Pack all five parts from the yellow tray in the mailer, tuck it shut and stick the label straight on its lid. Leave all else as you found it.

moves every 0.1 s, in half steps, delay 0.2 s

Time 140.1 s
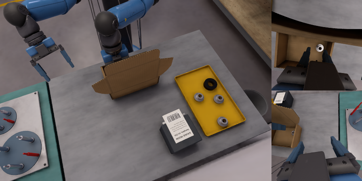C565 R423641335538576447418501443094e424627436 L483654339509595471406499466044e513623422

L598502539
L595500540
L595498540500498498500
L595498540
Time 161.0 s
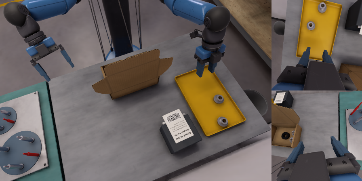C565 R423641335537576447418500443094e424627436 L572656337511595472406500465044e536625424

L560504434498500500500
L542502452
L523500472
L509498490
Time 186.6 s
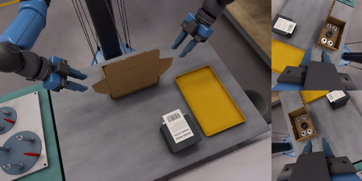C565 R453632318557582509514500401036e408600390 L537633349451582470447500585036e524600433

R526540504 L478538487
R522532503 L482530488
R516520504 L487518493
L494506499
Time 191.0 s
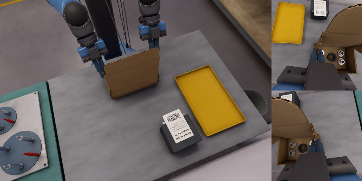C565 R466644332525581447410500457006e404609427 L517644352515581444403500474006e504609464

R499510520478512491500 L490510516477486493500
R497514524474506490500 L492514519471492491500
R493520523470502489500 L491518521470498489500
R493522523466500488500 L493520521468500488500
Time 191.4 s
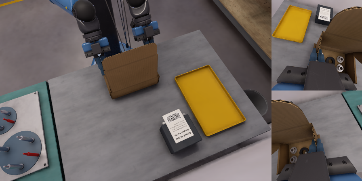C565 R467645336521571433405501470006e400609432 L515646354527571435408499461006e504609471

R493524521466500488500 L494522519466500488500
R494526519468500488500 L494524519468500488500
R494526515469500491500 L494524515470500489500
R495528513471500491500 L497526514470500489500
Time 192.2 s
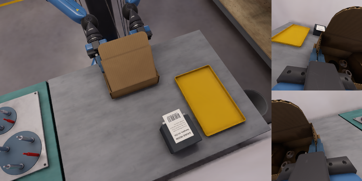C565 R464655343531526408405503469006e387607441 L512656361536527411408497462006e508607485

R500508500495500497500 L500506500
hold
R500502498
hold
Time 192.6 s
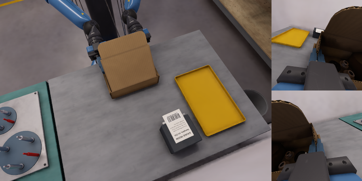C565 R464657344532517407405504469006e389607439 L511658362537517409408496462006e508607482

L500500498500500500515
L500500500500500500510
hold
hold
hold
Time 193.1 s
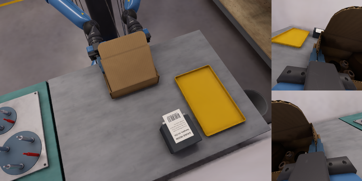C565 R464657344532517407405504469006e389607439 L511658362537517409408496462012e508607482

L494498515
L486494534
L481486549503500497500
L480478559508502492500
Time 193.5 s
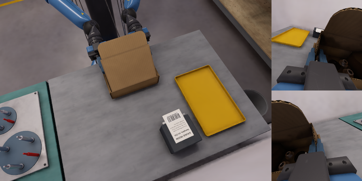C565 R464657344532517407405504469006e389607439 L511658365537517409408496462016e509607483

L487474557514504483500
L494470544518504473500
L496466534521504472500
L499466531523506472540
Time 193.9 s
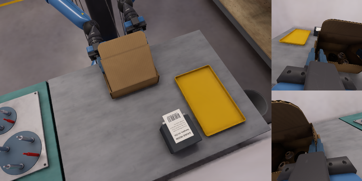C565 R464657344532517407405504469006e389607439 L507653377537521410407509464016e516604492

L500464525525506473540
L502464519525508473540
L501460513526508475540
L501456504528508478536
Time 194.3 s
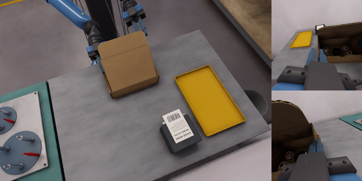C565 R464657344532517407405504469006e389607439 L506645383538530413410534472017e523601498

L501454494528510478500
L503452486529510480500
L503450480531510482500
L502450474533512483500
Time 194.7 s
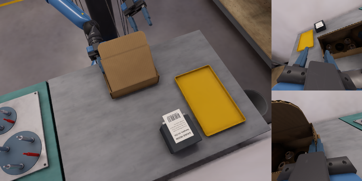C565 R464657344531517407405504469006e389607439 L507635384538542418416553488057e524599501

L500450473532512485500
L498450475530514484500
L494456474530516484500
L490466471530516486500
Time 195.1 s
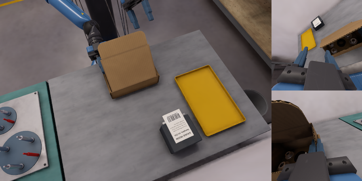C565 R464657344532517407405504469006e389607439 L507624378537557426423563510060e516603496

L485476466528518486500
L481486465528522486500
L474494463527524490500
L468500462525526491500
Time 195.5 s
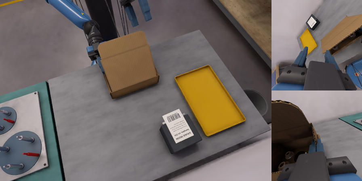C565 R464657344531517407405504469006e389607439 L504617372534568435433566534060e509607481

L466508461523528491500
L464512461520528492500
L462516460520530494500
L461518462522530495500
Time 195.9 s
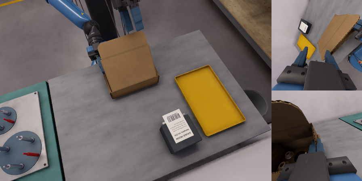C565 R464657344532517407405504469006e389607439 L497618363526578443447561559060e504609466

L461516462520528492500
L463514467518526494500
L472518489511516496500
L480522514504506499500
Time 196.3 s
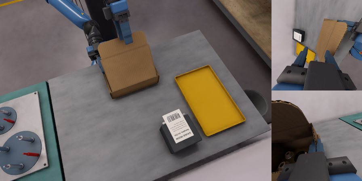C565 R464657344531517407405504469006e389607439 L488621355519585451466553578060e499608453

L484530527
L485534527
L488542524
L492550517
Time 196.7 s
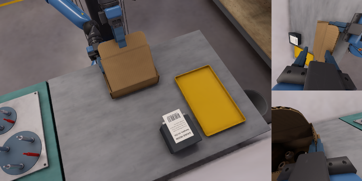C565 R463657344532517407405504469006e389607439 L484627357518586453470550581060e499608453

L497554505
L501552496
L502544490
L503532488
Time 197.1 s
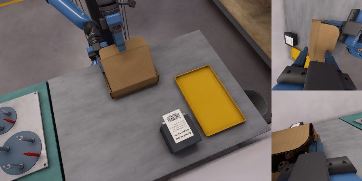C565 R463658344532518407405504469006e389607439 L483637359518586453470550581060e501608458

L502518492
hold
L500506500
hold
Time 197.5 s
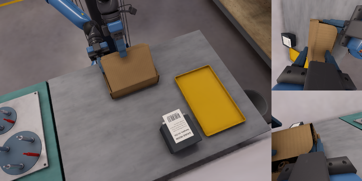C565 R464658344532518407405504469006e389607439 L483642357517587453470550581060e501608458

hold
R500496500498500500515
R500496500498500500508
hold
hold
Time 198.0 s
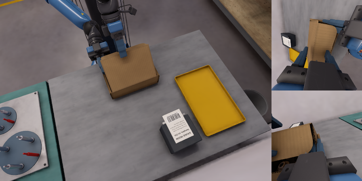C565 R464658344532518407405504469006e389607439 L483642357517587453470550581060e501608458

hold
R500502502
R499502504
R496498518
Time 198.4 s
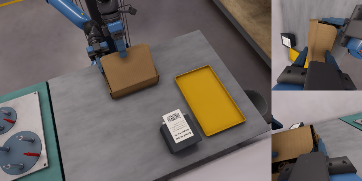C565 R464657344532517407405504469014e389607439 L483642358517587453470550581060e501608458

R490494535
R479490545503502505500
R469486546507504512500
R460484530512504521500
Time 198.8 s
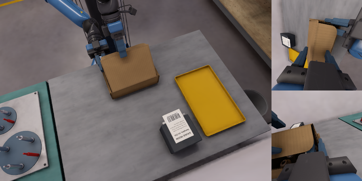C565 R462657348532517407405504469014e386606440 L483643358517587454470550582060e501608458

R457484507516506528500
R461484493517506533500
R463484490519504533486
R465484484521502532500
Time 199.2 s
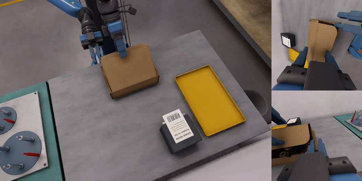C565 R454653354525530408404492472014e376603444 L483643358517587453470550582060e501608458

R466486478521500532500
R470488470522496530500
R476490460524492528500
R488494444527488525500
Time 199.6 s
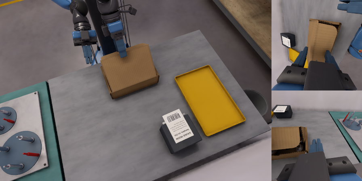C565 R446650351514548414408473470000e377603449 L483643358517587453470550582060e501608458

R500498430528484521500
R509500426527480516500
R516504430525476514500
R527508436522472511500
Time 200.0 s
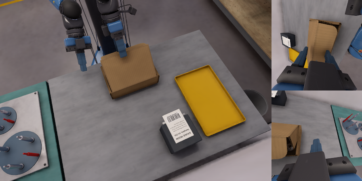C565 R443648339510566426417464457000e390606447 L483642358517587453470550581060e501608458

R534510442521470507500
R540514450519468504500
R545518455516466504500
R549520458514466501500
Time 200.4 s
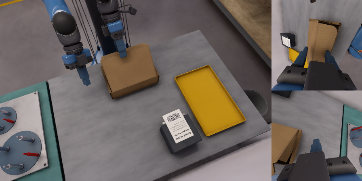C565 R449650325518579442432468435000e402609430 L483643358517587453470550582060e501608458

R552520463515466499500
R555520467515464499500
R555520474515466499500
R559522485514466501500
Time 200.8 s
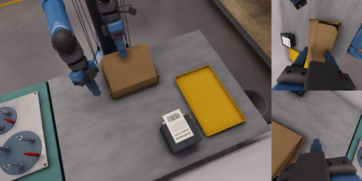C565 R460654315530586458452476416000e410607413 L483643358517587453470550582060e501608458

R563526496516466502500
R566526509516468500500
R565524519515472499500
R564520527514476501500
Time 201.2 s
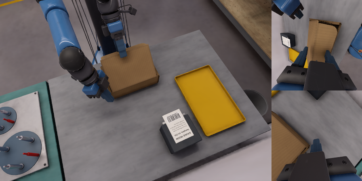C565 R473660312538590478476486404000e417602398 L483643358517587453470550582060e501608458

R559518530512478501500
R542516532510482500500
R523516534506488499500
R507512532504494501500
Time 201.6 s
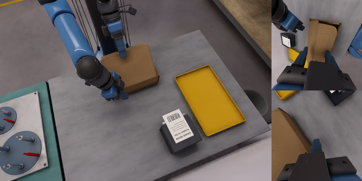C565 R487665318541591495496497400000e425596389 L483643358517587453470550582061e501608458

R496506526
R493502513
hold
R500500500
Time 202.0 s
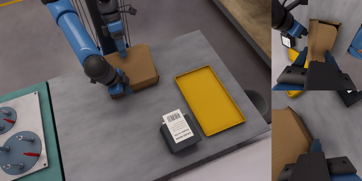C565 R490667324540592501502500400000e426597391 L483643358517587453470550582060e501608458

hold
L501502496500500500486
L500506498500498500500
L500512498498498500485
L501514494
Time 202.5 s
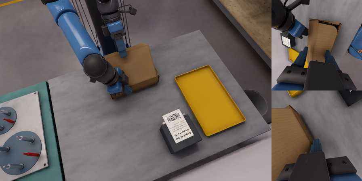C565 R489667325540592501502500400000e425597392 L483643358517587454470549582061e500608458

L505512489498500500497
L505512487
L505512487
L503514488
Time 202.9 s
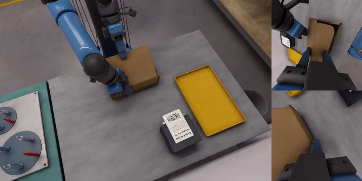C565 R489667325540591501502500400000e425597392 L483645357518587453470550581044e501608458

L501516494
L500520500
L499524506500500502503
L499526506
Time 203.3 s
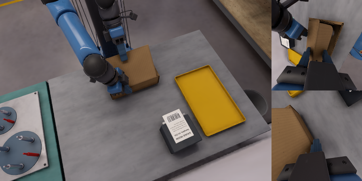C565 R489667325540592501502500400000e425597392 L484647355518587453470550581043e500608457

L499524504
L500516502
hold
hold
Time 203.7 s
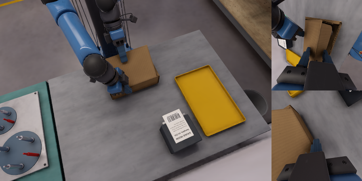C565 R489667325540591501502500400000e425597392 L483652357517587453469550581047e501608459

L500504498500500500497
L500504498500500500496
L500504498500500500509
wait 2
L500508498
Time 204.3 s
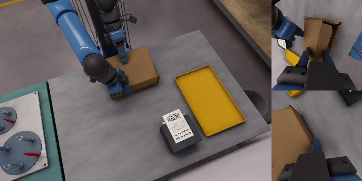C565 R489667325540591501502500400000e425597392 L483652357517586453469550581047e501608459

L499512498500498500500
L498516501
L499516504498500500500
L499516504496500499500
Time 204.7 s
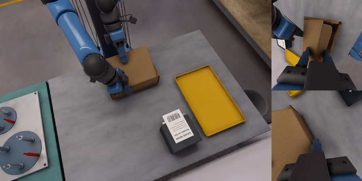C565 R489667325540591501502500400000e425597392 L483653357518586453469550581047e501608459

L499516504494500499497
L497516505
L496516509497500497514
L491508521499500498503
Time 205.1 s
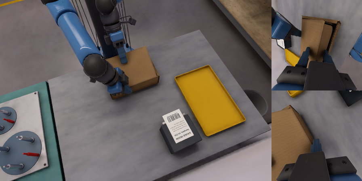C565 R489667325540591501502500400000e425597392 L482656358519585450469553579047e502608461

L487504532500500500500
L490514526
L494528517
L497534514
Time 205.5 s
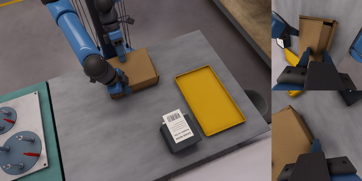C565 R489667325540592501502500400000e425597392 L481658362520584449470555578045e503609465

L498532510
L499528506
L499524506
L499514504
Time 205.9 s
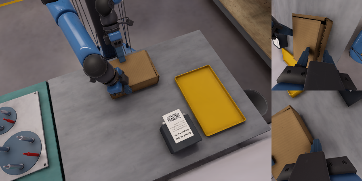C565 R489667325540592501502500400000e425597392 L480664365520584449470555578049e504609466

L500506500500500500486
L501500494
L502496490502500500474
L505494489
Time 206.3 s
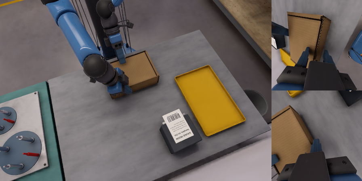C565 R489667325540592501502500400000e425597392 L480668365520584449470555578049e504609466

L504498493
L504498493
hold
hold
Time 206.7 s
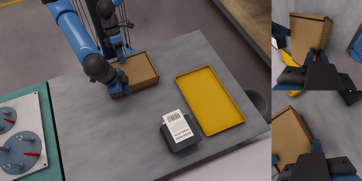C565 R489667325540591501502500400000e425597392 L480666364520584449470554578023e503609465

hold
hold
hold
R503484495 L496482507498500500505
R503464486 L495464511
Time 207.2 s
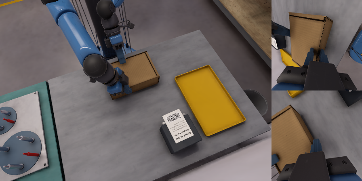C565 R489667325540591501502500400000e425597392 L480666363519584450470554579023e503609465

R490446483497496503500 L513454497494500499500
R471442485494492509500 L533454473491500496494
R439456498488488518500 L549464446487498495500
R411472510484482523500 L556478425485498494500
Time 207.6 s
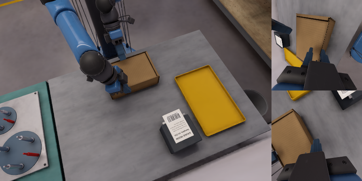C565 R488658322539592500504498400000e425597391 L482659363520582447471557577028e504609467

R400482514484480525500 L562488418485500494504
R396484515484480527500 L564490416485500494500
R396486515484480527500 L566492419485498494500
R402486514485480527500 L567496421485498493500
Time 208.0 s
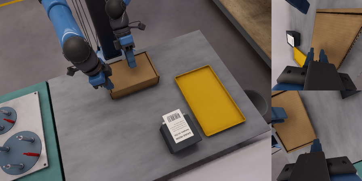C565 R469652324523597493518488402000e419601398 L495654347523576439473565570022e502609461

R425488512489484522500 L565500425487500493500
R451492507493490515500 L562502426487500495500
R476498505496494507500 L560506426487498495500
R494500501 L558508425489498495500
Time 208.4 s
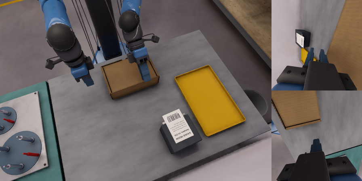C565 R450649327508598485533483407000e413605406 L510654330527568432475573563022e502607450

L556508425489500495500
L555508433489500495500
L543506448490500498500
L528504466494500499500
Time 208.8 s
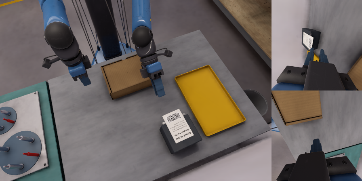C565 R448649327506598484535483408000e412606408 L523656313530561426478580556022e504604436

L512502482
L503500497
hold
hold
